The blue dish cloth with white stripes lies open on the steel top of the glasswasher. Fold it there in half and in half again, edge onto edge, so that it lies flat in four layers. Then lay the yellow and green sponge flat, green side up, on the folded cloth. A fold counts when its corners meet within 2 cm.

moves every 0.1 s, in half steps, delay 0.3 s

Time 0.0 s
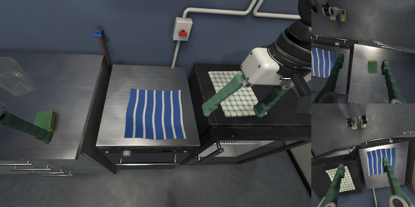C557 R555576295500600500400500499124e626495280 L417600283500600500400500498124e409509212

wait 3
L500502500500500498500
L498504500502498496500
L498506500502498496500
L498506500502498494500
L498506500502498492500
L498508500502496492500
L498510500502496492500e492514488
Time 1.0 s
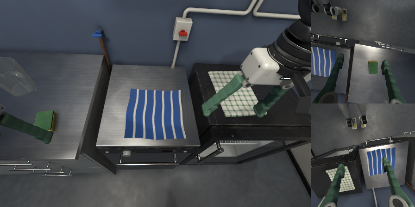C557 R555576294500600500400500499124e626495280 L417601283503600501400503497124e408511211

L498512502504498490500e490518486
L500514502504498488500e486524486
L500516502504496486500e486528486
L502518504506496486500
L504518506506496486500
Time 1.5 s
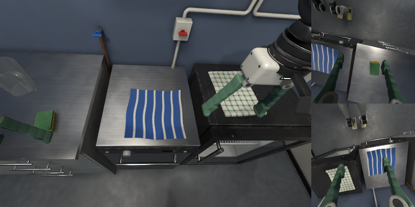C557 R555576295500600500400500499124e626495280 L417603283512599504401512495124e405515208

L504518508506496484500
L506522510506498482500
L510524512506500482500
L512524516506500482500
L516524518506498480500e486550500
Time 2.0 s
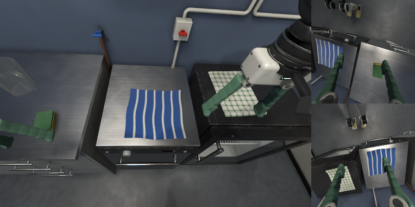C557 R555576294500600500400500499124e626495280 L418608285526596511404527492124e401525204

L520526520506500480500e486556502
L522526522508502480500e488554504
L526526526508502480500e490554508
L530526530508502480500e492554514
L534526532508504480500e494550518
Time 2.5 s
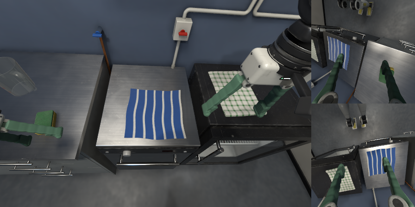C557 R555576294500600500400500499124e626495280 L422615289543589516411545495124e397538204

L536522536510506480500e496550522
L542524539508508480500
L545520543510508480500
L549520543510508480500
L551514547510510482500e505540542
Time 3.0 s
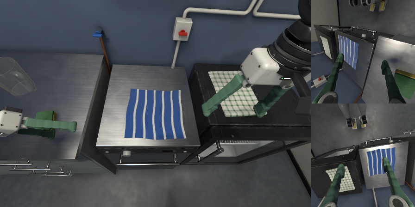C557 R555576294500600500400500499124e626495280 L431622298561577521421562503124e395553208

L555510549508510484500e507536550
L565508555510514484500e513534558
L567506555512514484500e513532560
L561502553512514486500e517524558
L563500549510514490500e519518562
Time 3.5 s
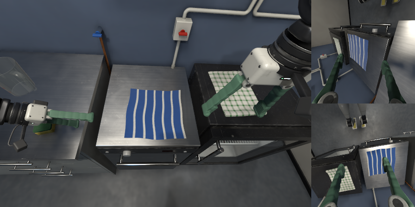C557 R555576294500600500400500499124e626495280 L445626311575563520434573516124e396565220

L565494549510514492500e521512562
L565492549512516494500e523506564
L565492549512518496500e527500566
L563496551514520500500e533494570
L561504551518522508500e539490572
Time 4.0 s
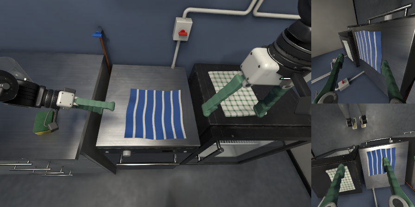C557 R555576294500600500400500498124e626495281 L463626325584553514446577532124e401571238

L559514549524524516500e541484573
L553524547526526522500
L543526545526528526500
L537526540526530530500
L532522540528532532500
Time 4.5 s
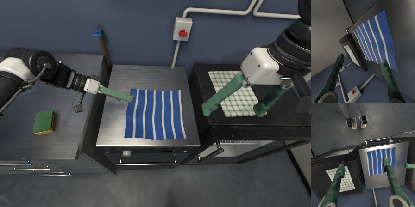C557 R555575295500600500400500499124e626495280 L480627339582557505451566557124e411569258

L524516540528532532500
L518510538526532532500
L514504538524532534500
L510500536522532534500
L506498534520532532500
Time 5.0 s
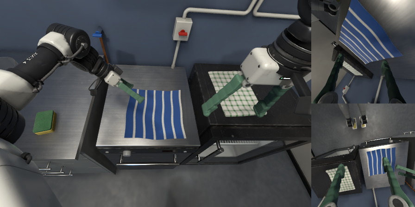C557 R555576295500600500400500499124e626495280 L489633350563577500458534584124e426562277

L502498528514528530500
L498498522508522526500
L494502516504518522500
L492504512502514518500e550474521
Re502500500 L492502512500510516500e548472517
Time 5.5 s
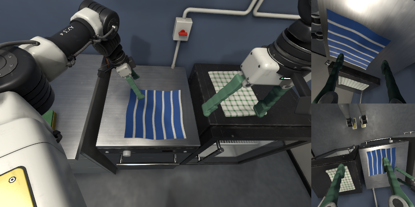C557 R555576295500600500400500499124e626495280 L491633359538592499479509597124e443551289

L490498512500508516500e544474517
L488498508498506516500e544482515
L488484516502506514500e540476510
L486488514502506512500e536482508
L486484516502506512500e538480508
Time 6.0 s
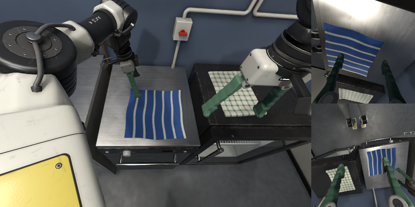C557 R555576295500600500400500499124e626495281 L488634363523597496489507599124e457544295

L486488512502506512500e534488508
Re500500500 L488482516502504510500e530486504
L490482516502504510500
L490486510502504510500
L490474516504502508500
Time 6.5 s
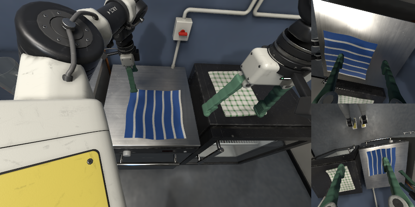C557 R555575295500600500400500498124e626494280 L484629367512599497494504600124e467539297

L490486510502502508500
L494486510502504508500
L496486508502502506500
L496488506502502504500
L496492504
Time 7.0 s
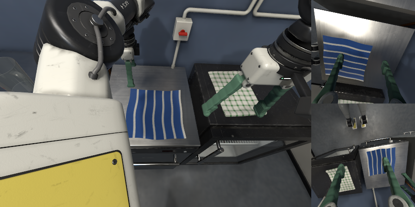C557 R555576294500600500400500499124e626495280 L481625370503600498497502600124e474536298

L498496504502500502500
hold
hold
L500500500
hold
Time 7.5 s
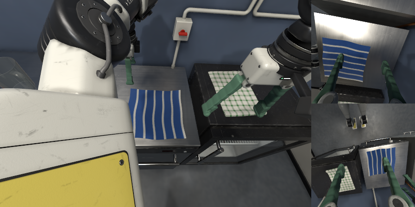C557 R555576294500600500400500499124e626495280 L481622372500600500498500600124e477535298

hold
R500502500 L500502500
R500514500e500512504 L500514500e500514502
R500530502e502528508 L500532498498500500500e498534506
R500542502498500500500e502540510 L500546498e494550508
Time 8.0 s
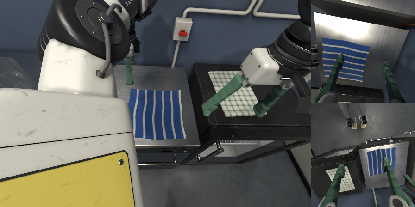C557 R555576294500600500400500499124e626495280 L481622372500600500498500600124e477535298

R500548502e502546512 L500552502e488556508
R500548500e502544510 L498548500e488552508
R500540500e502538506 L500540500e490544506
R500538500e502538506 L502536500e488542504
R500540498e502542508 L500540498e486542504
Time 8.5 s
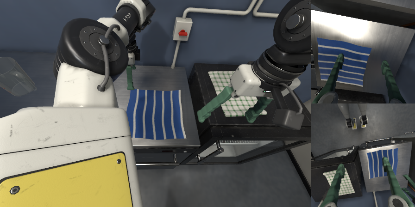C557 R555586295500600499400500499124e626503283 L481634372500600499498501600124e475545300

R500540500e502540508 L498540500e486538504
R500538502e500536506 L500536502e488534504
R500538500e500536506 L500536502e486534502
R500532498e500536504 L500530500e484532502
R500520498502500500500e500526500 L500518500e486522500
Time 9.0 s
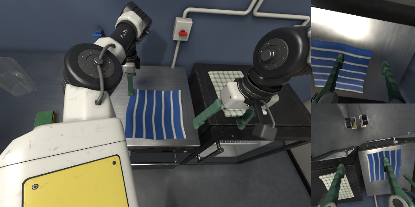C557 R555597295500600499400500499124e627515285 L480644372500600499498501600124e471557301

L500504500500500500500
hold
hold
hold
hold
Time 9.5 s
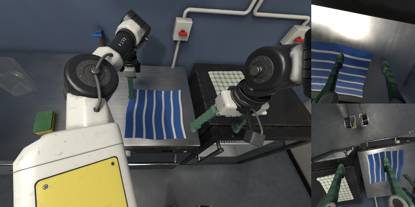C557 R555603295500600500400500499124e627522285 L481649372500600500498500600124e469563302

R498506512498512502494e506500500 L500504502500500500494
R496510522496526506489e512498500 L502504500500500500489
R494510530494530508500e514500502 L502506500
R496512534494530508491e514502502 L500506502500500500489e498492498
R496514538494530508500e514502504 L500506504e500490498
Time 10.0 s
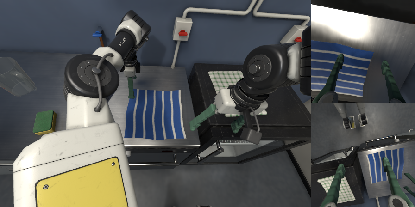C557 R554604296499600499400499505121e627522285 L481650372500600500498500600123e469563302

R496514538494530508494e514504506 L500504502500500500494e502494498
R493516542496530508500e512514514 L502506502e502496500
R493518544496530508494 L502506502500500500494e502498500
R491518546496530508500 L500504504e502496500
R491520548496530508494 L500506502500500500494e500498500
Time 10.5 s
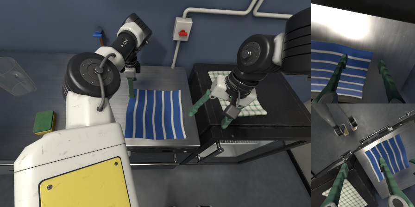C557 R553607306491599495406493534102e630522286 L481651372500600500498500600102e469562302

R491520550496530508500 L500506504
R493524552494530506495 L500508502500500500494
R495524558496530506500 L500506504
R495526558496530508494 L498508502500500500495
R493526556496530508500 L500508500
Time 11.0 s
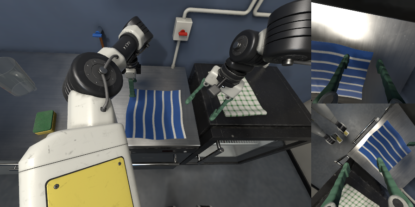C557 R550613319482598493421490560088e632530292 L481653373500600500498500600088e470562302

R491528558496530508494 L502508500500500500494
R489530558496530508500 L502508500
R491532558496532506494 L502508502500500500494
R493534558496532506500 L500508502
R493534558496530508495 L500508502500500500494
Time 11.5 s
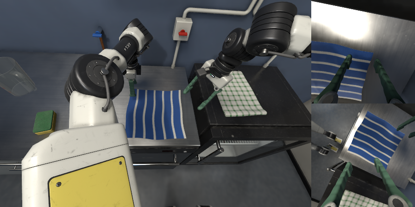C557 R549620336474596494442489581074e631540298 L481655373500600500498500600074e471563302

R491534558496530508500 L500508500
R491536556496530506494 L502508500500502500495
R491540554496530506500 L500508500
R493540552498530508494 L498508502500500500494
R493540548498530508500 L500508502
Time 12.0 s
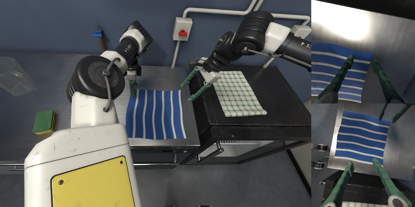C557 R546630352467594498469492595061e627550302 L481657374500600500498500600060e471565303

R493540544496530508494 L502508500500500500494
R492542538496530508500 L500506500
R494542536496532506500 L498506500
R496540534496532506500 L500506500
R496536530496528508500 L502506500
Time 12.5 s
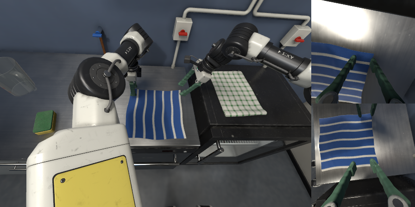C557 R544641365461592503498496600046e624562306 L481659374500600500499500600046e471566303

R496538526498520506500 L502508500
R498538522500512502503 L500508500500500500503
R496536516500506500500 L500506500500500500503
R496536510 L500504500500500500497
R498532508500500502495 L500504500
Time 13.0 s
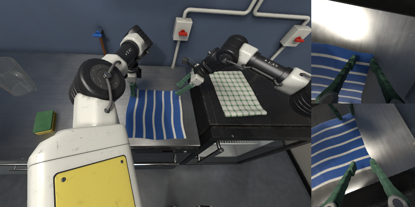C557 R543652373458590510522500597046e622572308 L481661374500600500499500600046e471567303

R500528508 L500504500
R500516504
hold
hold
R500500500
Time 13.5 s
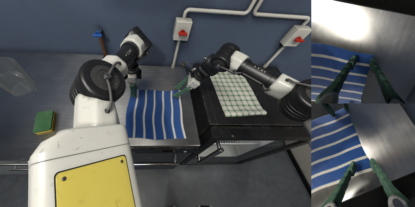C557 R542661376457590510524501597044e618579307 L481662374500600500499500600044e471568303

hold
hold
R500502498 L500502500
R500504496 L500504500
R500504496 L500506498
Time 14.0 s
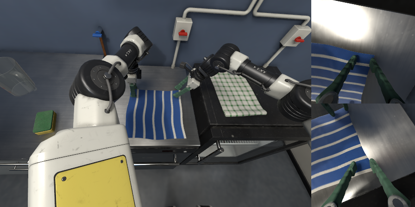C557 R542661376457590510524501597044e618579307 L481662374500600500499500600044e471568303

R500506498 L500506498
R500506498 L500508498
R500506498 L500508500
R502506498 L500506500
R502506500 L500504500
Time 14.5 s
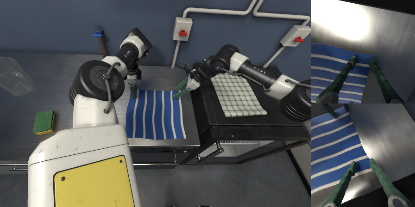C557 R542662375457590510524501597044e619579308 L481663374500600500499500600044e470568303

hold
hold
R500504500 L498504498500500500500
R500506500 L498506498
hold
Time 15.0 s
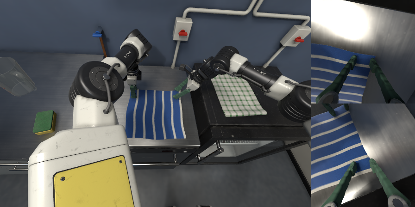C557 R542663375457590510524501597043e620580308 L481664374500600500499500600044e470569303

R500506500
L500506500
hold
R500506500500500500496 L500506500500500500496
R500506498 L498506498
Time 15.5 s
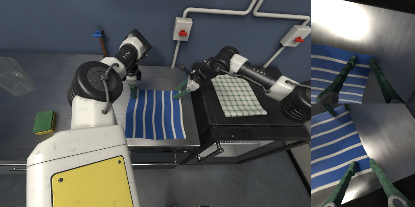C557 R542663375457590510524500597043e620580308 L481664373500600500499500600044e469569303

R500506496498500500490 L498506496500500500490
R498506496 L498506496500500500490
R498506494498500498497 L498504496500500500496
R498506494
R498504496500500500496 L500504496498500500496
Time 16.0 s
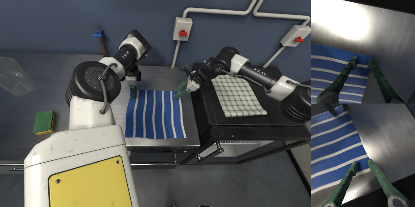C557 R543663374457590511524500597034e621580308 L481664373500600501499499600033e468569303

R498504496 L500504496
R498504496498500500496 L500504496500500500496
R496506494498500500500 L500504496
R496506494500500500496 L498504496500500500496
R498506494 L500504496
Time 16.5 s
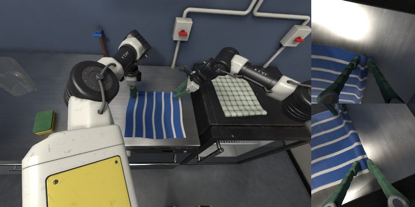C557 R542663373458590511524500597025e622580308 L481665372500600500499500600025e467568303

R500504496498500500496 L500504496500500500496
R498506494 L498504496
R496504494500500500496 L498502496498500500496
R498504494 L498502494
R500504496498500500497 L500502496500500500497
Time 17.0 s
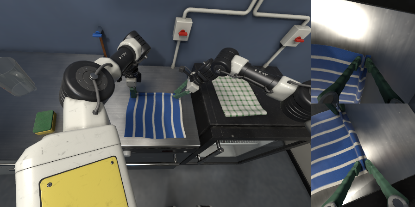C557 R542664372458590511524500597015e622580308 L481665371500600501499499600015e465568302

R500504496 L500504496
R498504494500500500497 L500502496500500500497
L500502496
R500504496 L502502498500500500505
R498504496498500500505
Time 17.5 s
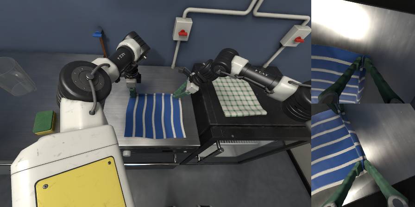C557 R541664371458590511524500597006e623580308 L481665370500600500499500600004e464568301

hold
hold
R500504500500500500495 L498502500500500500495
hold
hold
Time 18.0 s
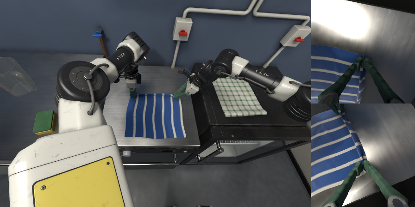C557 R541664370458590510524500597004e624580308 L481665369500600500499500600005e463567301

L500502500
hold
hold
hold
hold
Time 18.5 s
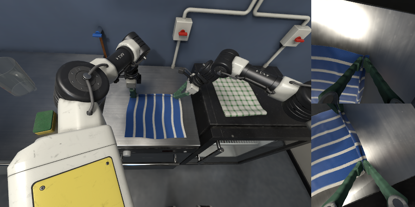C557 R541664370458590511524500597002e624580309 L481665369500600501499499600002e463567301

hold
hold
hold
hold
hold
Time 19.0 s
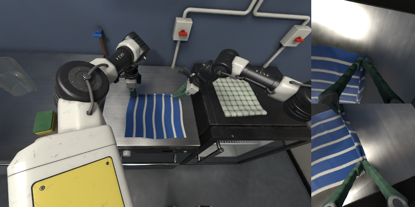C557 R541664370458590511524500597002e624580309 L481665369500600501499499600002e463567301

hold
hold
hold
hold
hold
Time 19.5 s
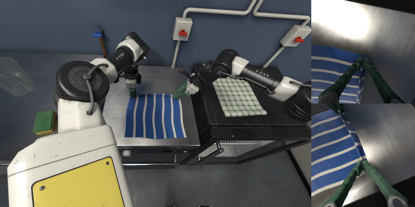C557 R541664370458590511524500597002e624580309 L481665369500600501499499600002e463567301

hold
hold
hold
hold
hold
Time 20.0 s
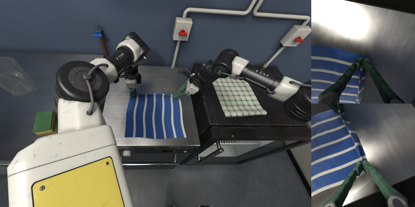C557 R541664370458590511524500597002e624580309 L481665369500600501499499600002e463567301

hold
hold
hold
hold
hold
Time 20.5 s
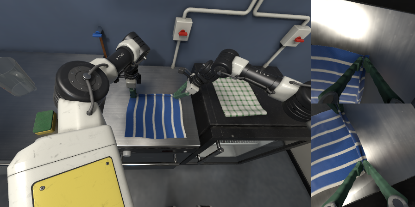C557 R541664370458590511524500597002e624580309 L481665369500600501499499600002e463567301

hold
hold
hold
hold
hold
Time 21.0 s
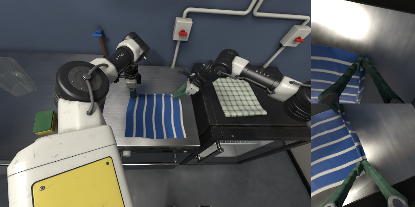C557 R541664370458590511524500597002e624580309 L481665369500600501499499600002e463567301

hold
hold
hold
hold
hold
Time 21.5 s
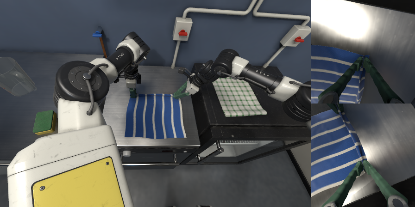C557 R541664370458590511524500597002e624580309 L481665369500600501499499600002e463567301

hold
hold
hold
hold
hold
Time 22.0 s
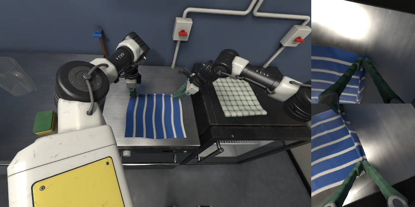C557 R541664370458590511524500597002e624580309 L481665369500600501499499600002e463567301

hold
hold
hold
hold
hold
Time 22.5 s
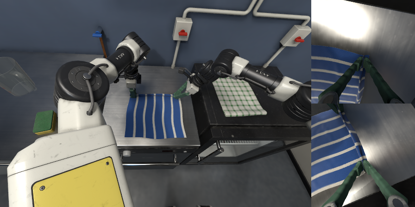C557 R541664370458590511524500597002e624580309 L481665369500600501499499600002e463567301

hold
hold
hold
hold
hold
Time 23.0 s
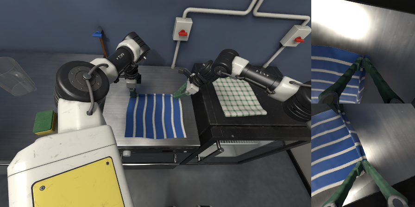C557 R541664370458590511524500597002e624580309 L481665369500600501499499600002e463567301

hold
hold
hold
hold
hold
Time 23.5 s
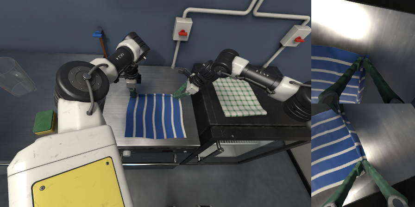C557 R541664370458590511524500597002e624580309 L481665369500600501499499600002e463567301

hold
hold
hold
hold
hold
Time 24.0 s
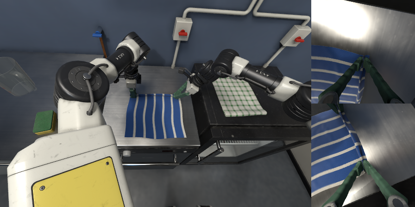C557 R541664370458590511524500597002e624580309 L481665369500600501499499600002e463567301

hold
hold
hold
hold
hold
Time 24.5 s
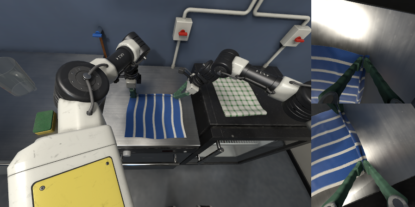C557 R541664370458590511524500597002e624580309 L481665369500600501499499600002e463567301

hold
hold
hold
hold
hold
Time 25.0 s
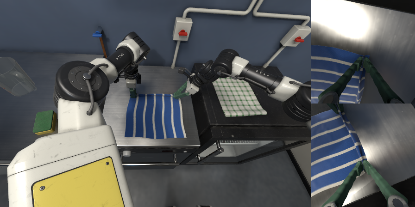C557 R541664370458590511524500597002e624580309 L481665369500600501499499600002e463567301

hold
hold
hold
hold
hold
